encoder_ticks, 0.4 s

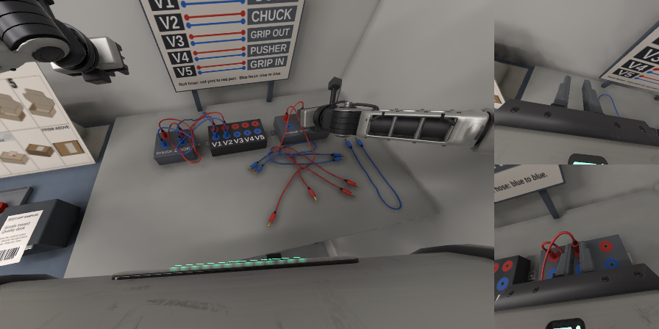R joints 73 56 -101 108 9 -44 -94, 560 -226 77, 83 11 -55, 14 -99 0, 12. L joints 99 64 -97 114 48 -67 -110, 554 300 240, 75 13 -64, 17 -98 0, 23. Torso joints 423. Base. Head -3 57. Camera 109 -4 462, 54 -3 -84, -6 -100 0
2880,2690,894,3274,2155,1550,976,12,3172,2774,944,3346,2593,1286,799,23,423,0,0,2048,2010,2700

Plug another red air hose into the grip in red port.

2861,2679,894,3254,2137,1559,988,0,3171,2771,944,3342,2594,1286,799,23,423,0,0,2048,2011,2699
